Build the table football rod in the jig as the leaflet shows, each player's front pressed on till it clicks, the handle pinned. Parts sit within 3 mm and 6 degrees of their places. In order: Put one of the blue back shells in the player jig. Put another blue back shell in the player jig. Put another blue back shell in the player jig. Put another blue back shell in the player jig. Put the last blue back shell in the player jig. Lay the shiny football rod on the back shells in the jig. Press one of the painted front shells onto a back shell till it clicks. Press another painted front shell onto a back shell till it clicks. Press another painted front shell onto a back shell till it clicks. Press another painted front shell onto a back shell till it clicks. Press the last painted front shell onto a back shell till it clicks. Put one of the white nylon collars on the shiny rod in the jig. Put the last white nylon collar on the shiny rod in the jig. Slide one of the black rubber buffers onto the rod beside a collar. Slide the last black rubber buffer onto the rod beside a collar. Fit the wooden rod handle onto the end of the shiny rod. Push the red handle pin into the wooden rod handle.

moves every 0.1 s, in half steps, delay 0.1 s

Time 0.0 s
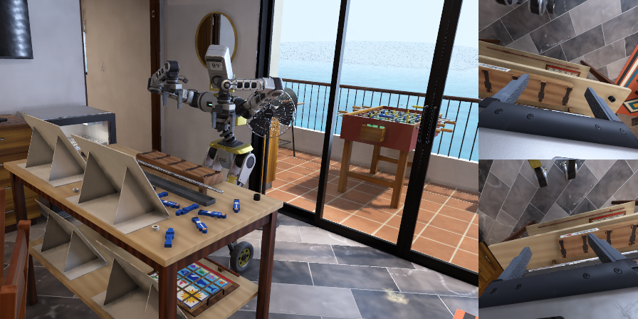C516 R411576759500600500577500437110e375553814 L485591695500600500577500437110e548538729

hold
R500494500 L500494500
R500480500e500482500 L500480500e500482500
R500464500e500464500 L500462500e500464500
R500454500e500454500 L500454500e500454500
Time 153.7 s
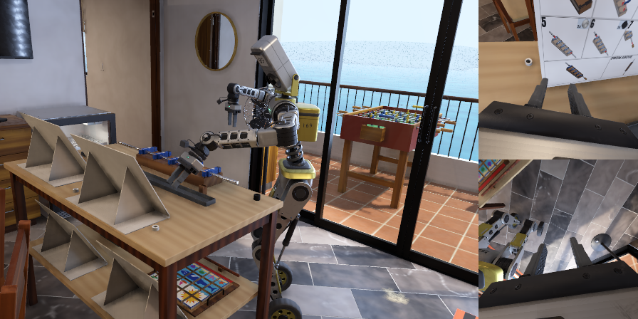C516 R493604787500600500447500585046e547564836 L446619569440571463447500585040e547567577

B500500530
R502500502 L498500502 B500500518
hold
L498500502500502500500
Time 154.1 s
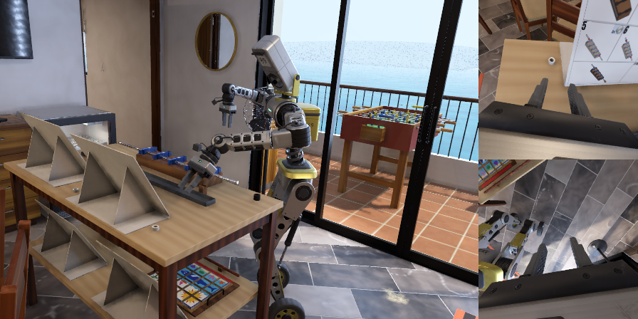C516 R487604781500600500440500580046e535564833 L457619560443571458441500581040e559567576

hold
R500500500 L500500500
hold
hold
L485508483
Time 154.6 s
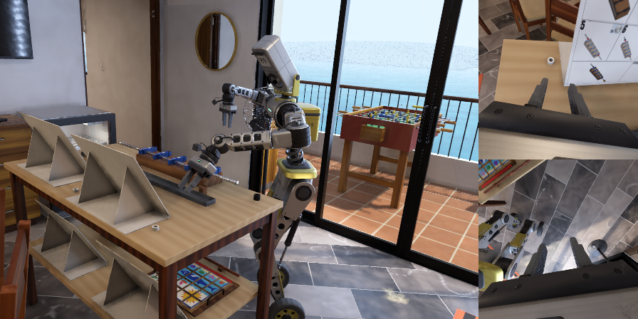C516 R488604781500600500440500580046e535564833 L457619560443571459442500581040e559567576

L466518462
L447528441
L436534428
L432536424
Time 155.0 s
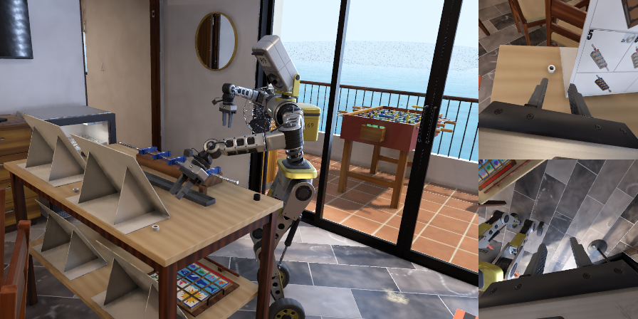C516 R488604781500600500440500580046e535564833 L448623551443571459442500581040e552569577

L436532428
L451524445
L468516464
L485506481
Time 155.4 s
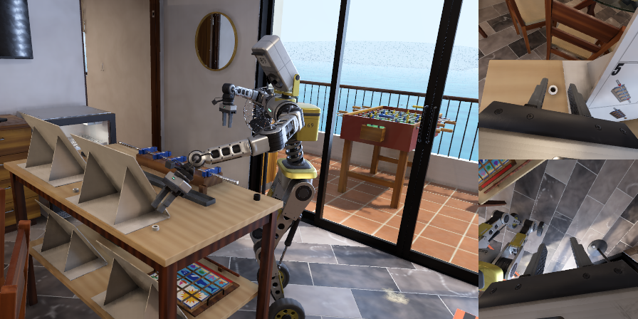C516 R487604781500600500440500580046e535564833 L436630538443571459442500581040e536574582

L494502494
hold
L500500500
hold
hold
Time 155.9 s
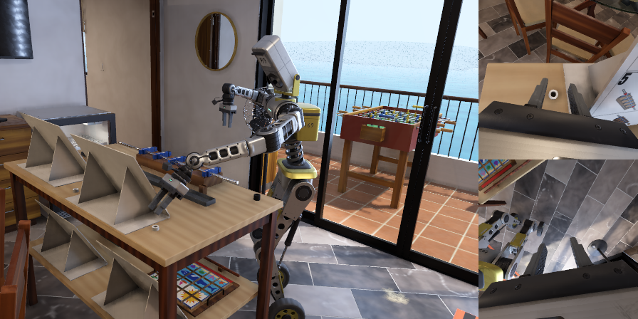C516 R487604781500600500440500580046e535564833 L435630536443571459442500581040e532575583

L500518500500502500500
L500538500
L498556500
L498560500
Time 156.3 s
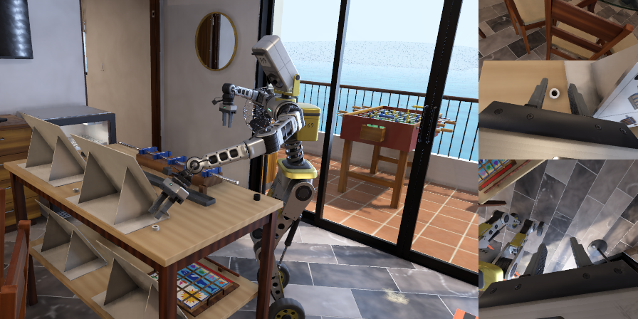C516 R488604781500600500440500580046e535564833 L435636536442571459443500582040e532576584

L500552500
L500538500
L500520500
hold
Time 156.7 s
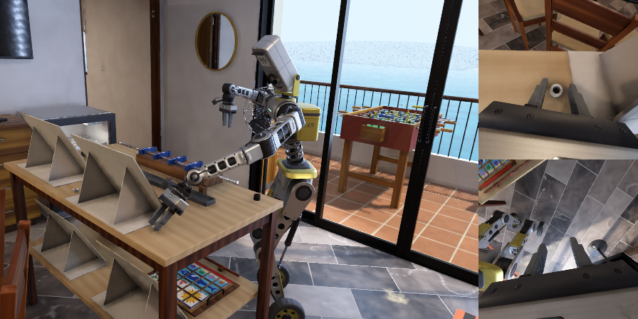C516 R488604781500600500440500580046e535564833 L435645536442571459443500582040e528581587

L500502498500500500460
hold
L500502498
hold
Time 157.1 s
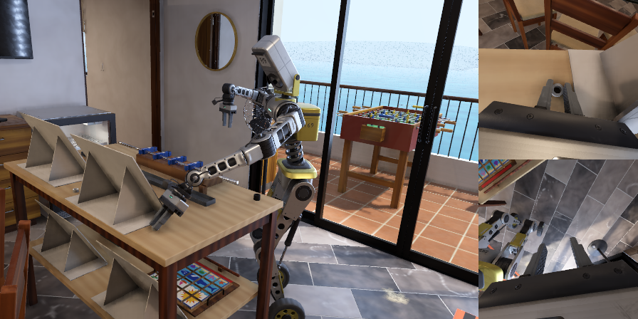C516 R488604781500600500440500580046e535564833 L435646536442570460443500582021e528582587

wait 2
L502476502
L507454510
L526446532
L545454555
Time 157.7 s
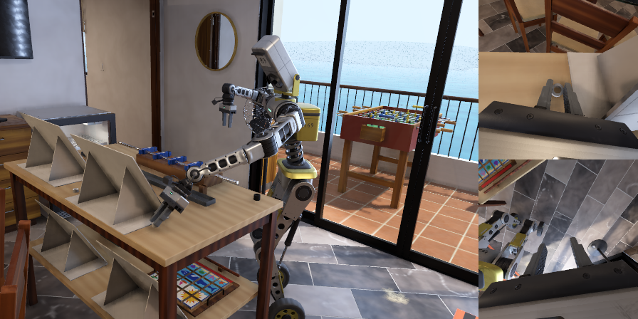C516 R487604781500600500440500580046e535564833 L436640538442571459443500582021e535577583

L558458569
L566460580
L569458584
L569458586
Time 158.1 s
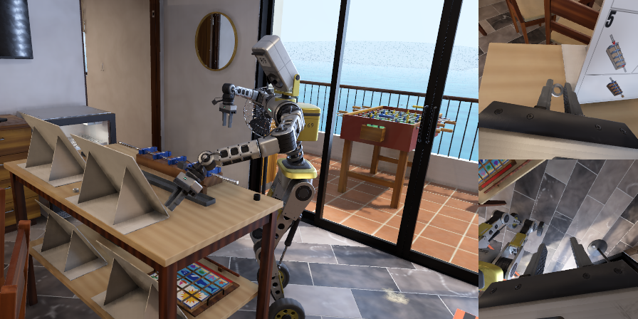C516 R487604781500600500440500580046e535564833 L449630553442570459443500582021e552571577

L569458586
L567460588504500498500
L561466594514496499500
L552472603526492501500
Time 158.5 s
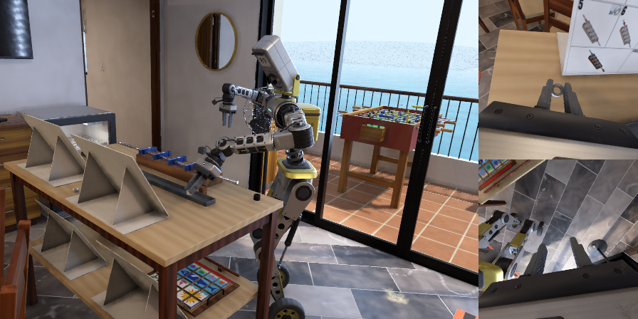C516 R488604781500600500440500580046e535564833 L462622569442571460442499582021e563567576

L542480611542484500500
L527488618558478497500
L515496619568472496500
L505502615571470492500
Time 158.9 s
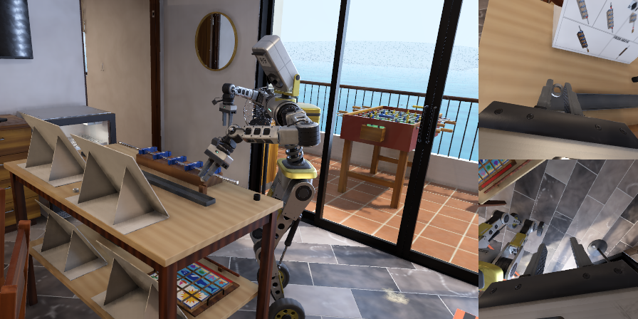C516 R488604781500600500440500580046e535564833 L471618592445580475434477571021e567565576

L502502610571468488500
L500502610571466486500
L500502608569466482500e462502500
L500502608569466478500e464500500
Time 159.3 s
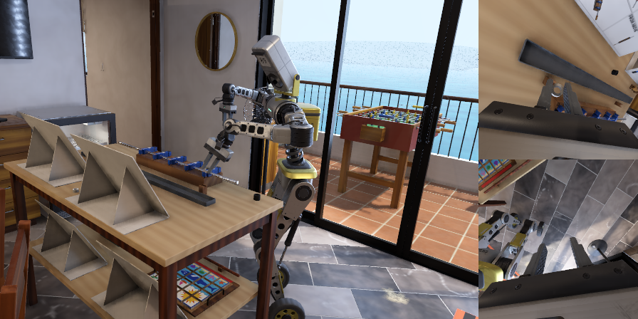C516 R487604781500600500440500580046e535564833 L472618616454588507418454534021e560567576

L502500606568466474500
L506504603564468470500
L508510599562470467500
L512516597560470465500
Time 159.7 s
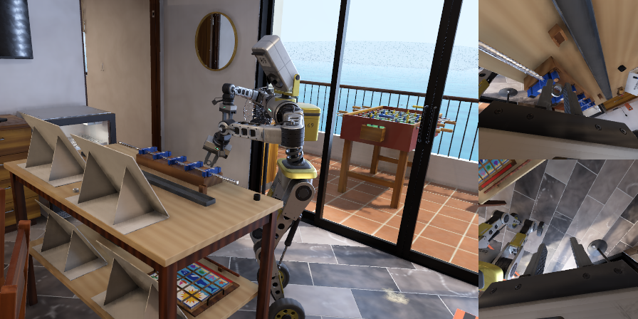C516 R488604781500600500440500580046e535564833 L473618639465585539407465491021e552568577

L515520579552474467500
L513518555538482474500
L508512531521492485500
L505506512508498494500
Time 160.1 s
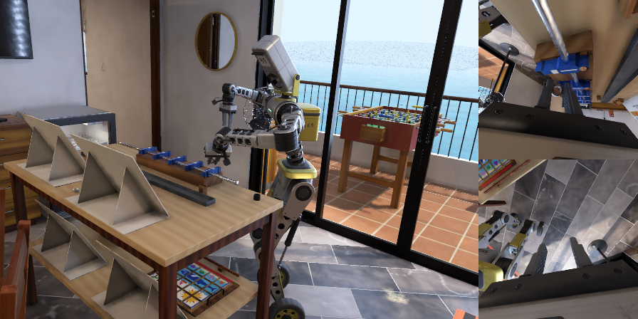C516 R487604781500600500440500580046e535564833 L476622656474572565406498465021e547572578

hold
hold
hold
B500500504
B500500515
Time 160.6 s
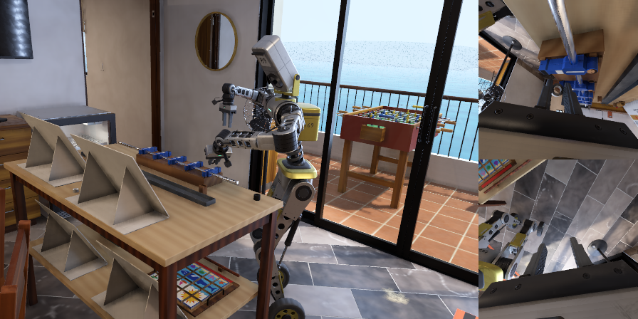C516 R487604781500600500440500580046e535564833 L476623657475571566407500464021e547572578

B500500530
L500500498 B500500544
R498500498 L500500496500498500500 B500500556
B500500565
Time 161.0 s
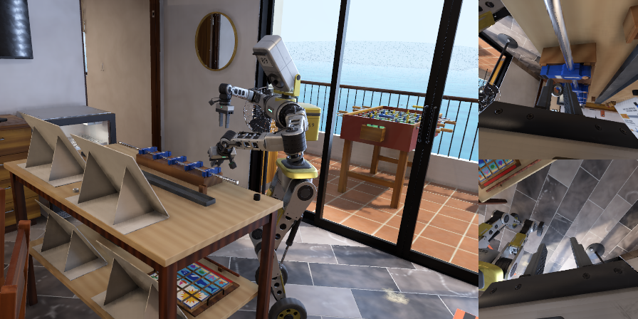C516 R480604772500600500433500574046e520564828 L482623648468571563411500455021e564572576

R500500498 B500500571
B500500573
B501500572
B501500568
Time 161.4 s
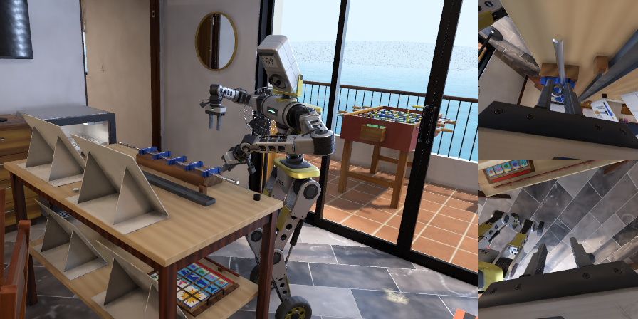C516 R468604751500600500418500558046e494564814 L497623630455571554423500437021e592572578

B500500561
B500500551
B500500538
B500500523
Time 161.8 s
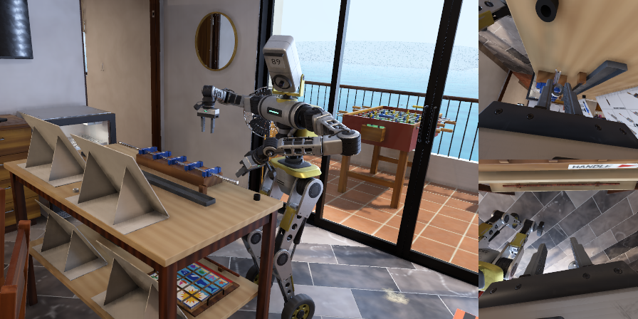C516 R463604735500600500410500544046e481564803 L509623619447571547434500425021e609572581

R500500502 L498500502 B500500509
R500500504 L498500502500502500500
hold
R500500500 L500500500
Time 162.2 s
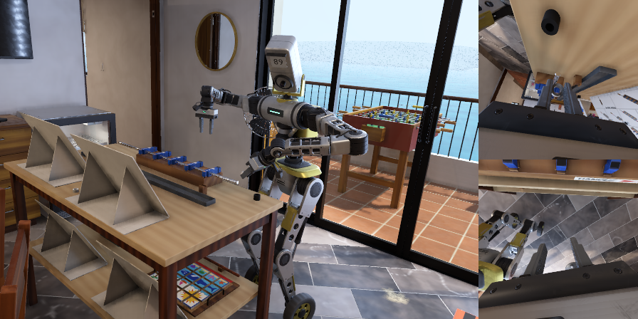C516 R461604731500600500409500541046e477564799 L513623617445571545436500423021e614572583

hold
hold
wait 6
L498520504
L494542508
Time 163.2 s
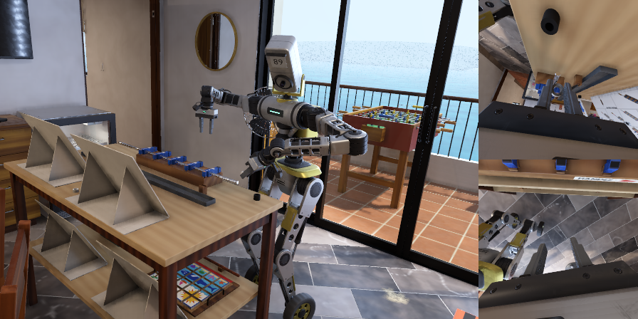C516 R461604731500600500409500541046e477564800 L513623617445571545436499423021e613573583

L489552509
L489550509
L487534511
L485516511
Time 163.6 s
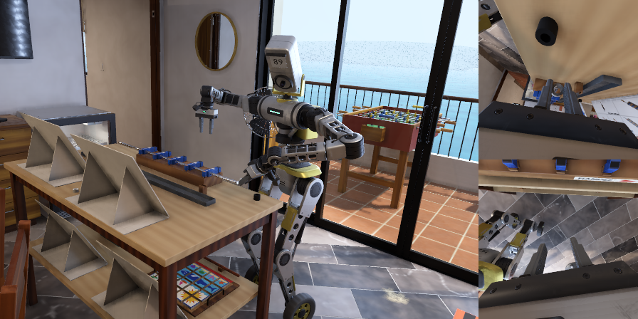C516 R461604731500600500409500541046e477564800 L511632619446571545436500423021e610576583

L485504513
L487502511
L487500511
L487498509
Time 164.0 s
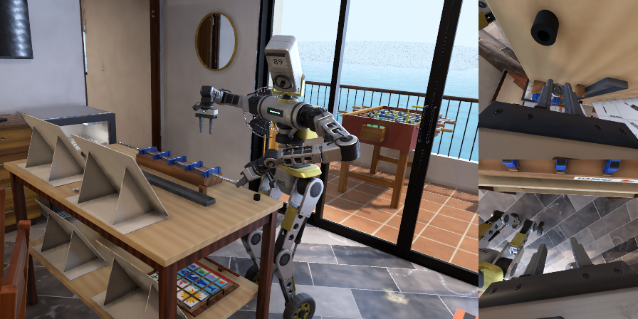C516 R461604731500600500409500541046e477564800 L508635621446571545436500423021e606578582

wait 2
L500500500
hold
L498500502
L481500515
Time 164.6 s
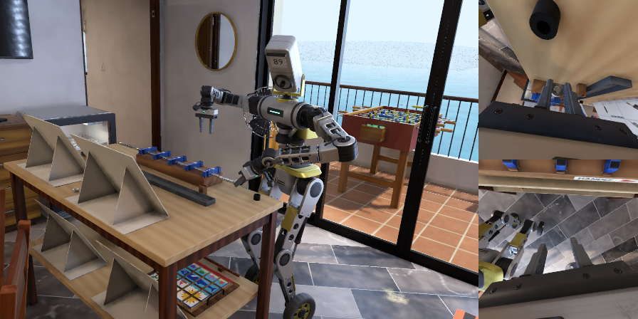C516 R461604731500600500409500541046e477564800 L506635623445571545436500423021e604579582

L462500530
L447500543e436510496
L439500549e424510500
L435500552e420512503
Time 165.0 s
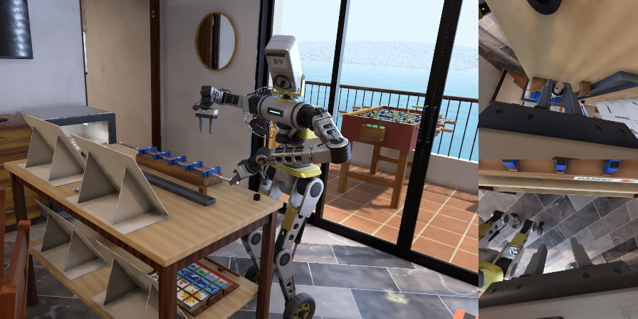C516 R461604731500600500409500541046e477564800 L498635630446571545436500423021e592581581

L435500552
L443500549
L452498539
L464498530
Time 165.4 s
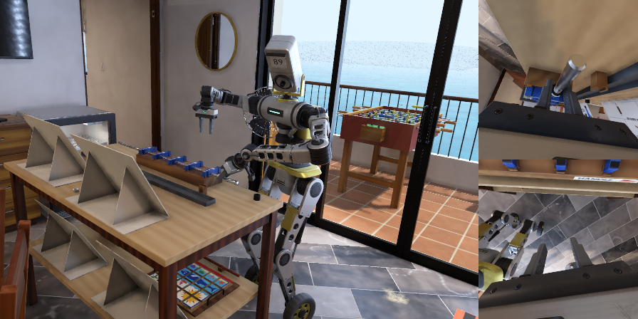C516 R461604731500600500409500541046e477564800 L486635640446571545436500423021e579583583

L475500523
L479500519
L481500515
L487500509
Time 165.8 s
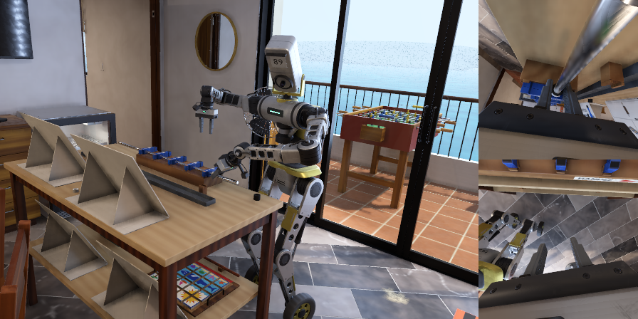C516 R461604731500600500409500541046e477564800 L479635645446571545436500423021e572585585

hold
hold
hold
L502500500500500500523
hold
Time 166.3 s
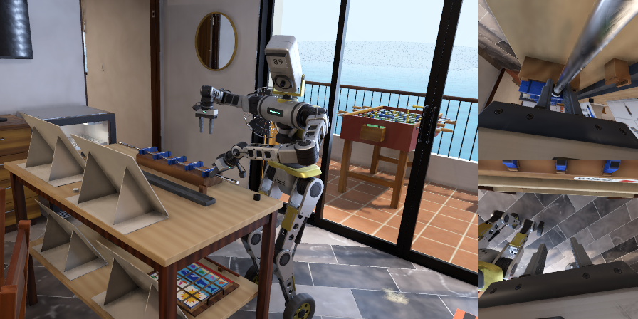C516 R461604731500600500409500541046e477564800 L478635646446571545436500423021e570585586

L500500500
hold
L506490492
L521474483
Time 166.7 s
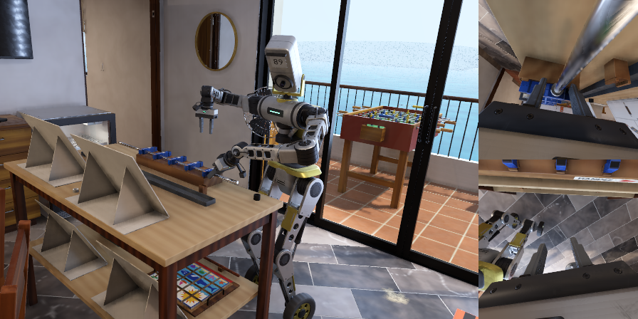C516 R461604731500600500409500541046e477564800 L478635646446571545436500423044e570585586

L532452474496500498468
L534430468490502495500e533452480
L534412468482504493500e521436483
L532400468476504491500e511430489
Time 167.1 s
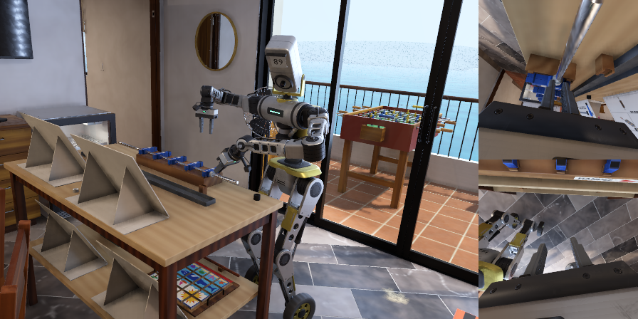C516 R461604731500600500409500541046e477564800 L484623640447574542436497424012e577575582

L538400462471504488500e508424492
L549410451467504486500
L564430438465506484500
L576454424467506484500
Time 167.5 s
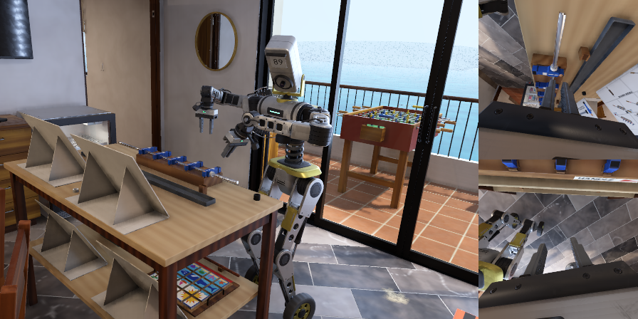C516 R461604731500600500409500541046e477564800 L494603631455586525433486427012e582561580

L587478415469506484500
L589492411469506484500
L591500411471506484500
L591502411471506484500e584498507
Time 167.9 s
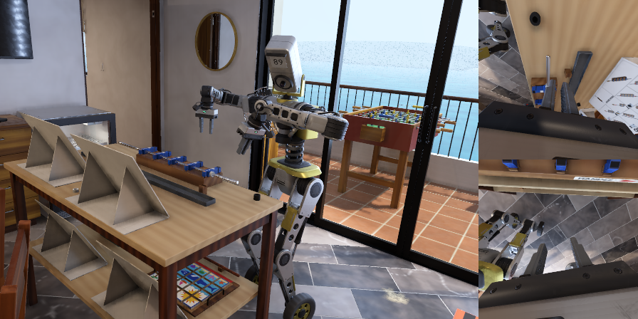C516 R461604731500600500409500541046e477564800 L510598615464593508428478434012e594559580

L591502411471506484500e581498513
L591500411471506484500
L591502411471506482500
L591500411471506482500
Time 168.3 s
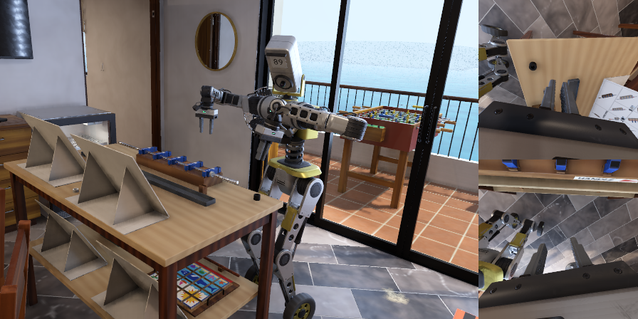C516 R461604731500600500409500541046e477564800 L529598596474596490423473442012e611559582

L591500411473506482500
L591500411473506480500
L591500411473506480500
L591500411473504480500
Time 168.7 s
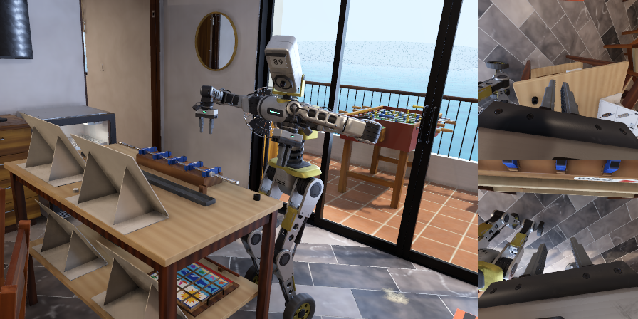C516 R461604731500600500409500541046e477564800 L548598578485595472417472451012e627562588

L591498411473504480500
L591496411473504480500
L589496411473506480500e548514541
L589496413473506480500e544514541
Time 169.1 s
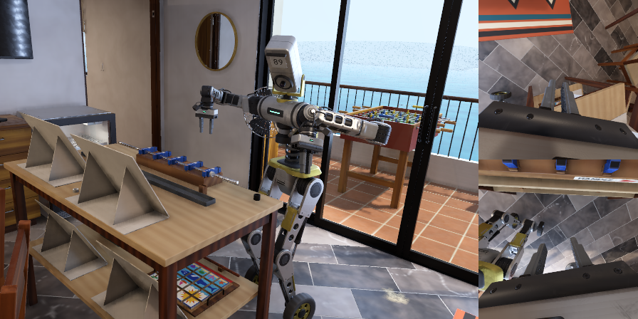C516 R461604731500600500409500541046e477565799 L570598556498588452411476461012e642566598

L589496413473504480500e540510540
L591496413473504480500e534508538
L589496413475504481500
L589496413475504481500
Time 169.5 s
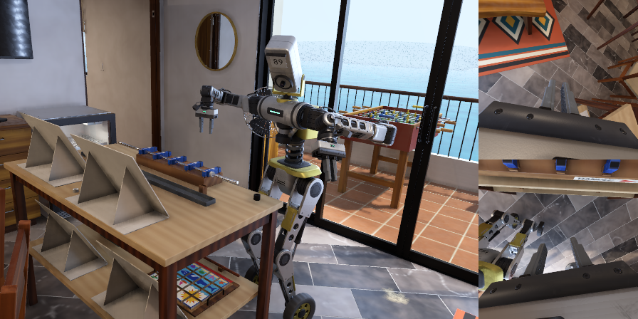C516 R461604731500600500409500541046e477564800 L590597538508577436407483468012e649567606

L589494413475504479500
L589494413475502479500e515498519
L587494417475502479500e511500515
L583494421475502481500e506500508
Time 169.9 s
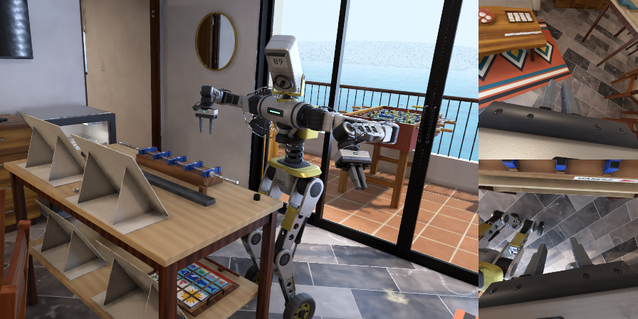C516 R461604731500600500409500541046e477565800 L609596519517562424404492472012e652567610

L570496432479502483500e502500504
L551496451485502487500
L528498472490502493500
L509500488
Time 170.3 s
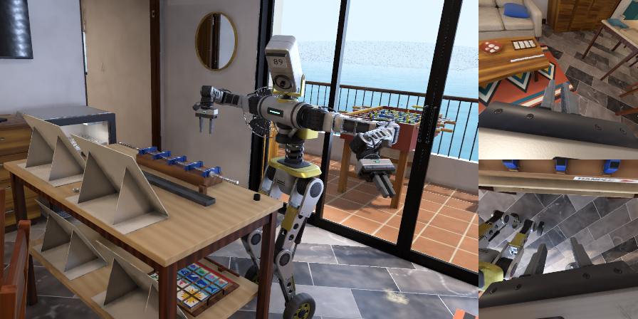C516 R461604731500600500409500541046e477564800 L622595507522551417403500474012e653567611

hold
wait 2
L500500500
B500500499
B499500493
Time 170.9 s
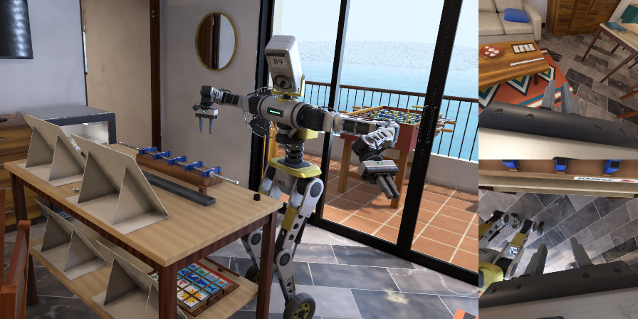C516 R461604731500600500409500541046e477564800 L623595506522549416403500474012e653567611

B497500483
B494500470
R500500502 L498498500 B492500458
L496500500 B490501448
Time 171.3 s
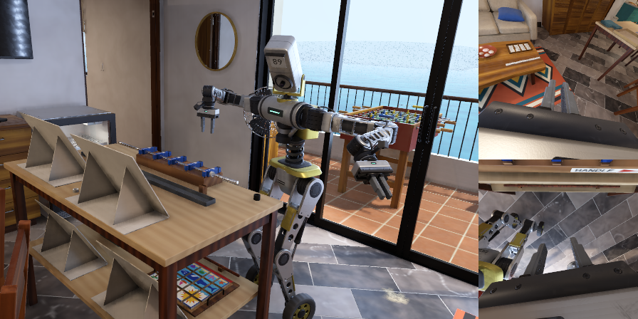C516 R464604736500600500411500545046e483564805 L614595504518549415402500479012e649567608

R500500502 L496500500 B489501439
B487501432
R502500502 B486501427
B486501424
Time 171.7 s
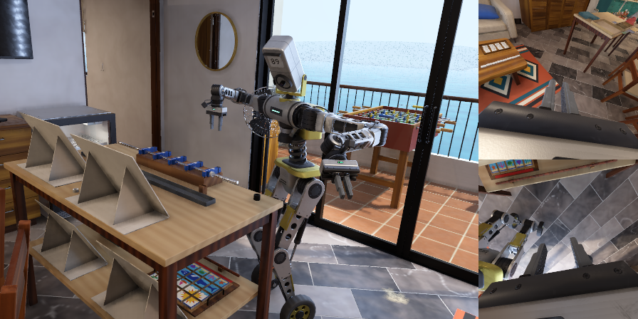C516 R475604757500600500420500560046e506564821 L581595502503549413400500497012e634567597

L498500500 B486501422
B486501423
B486501427
L502500500 B487500432
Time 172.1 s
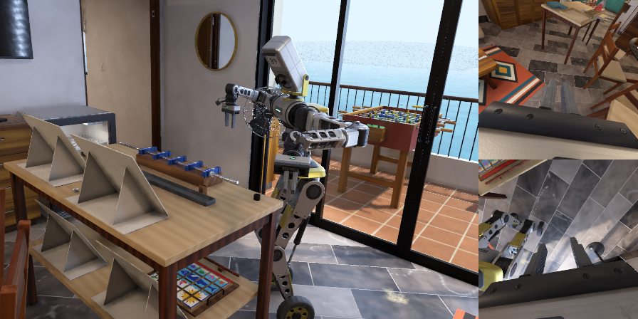C516 R495604781500600500436500577046e540564836 L539595508483549414402500520012e612567588

B489500439
L502500500 B490501448
B492501458
R500500498 B494500470
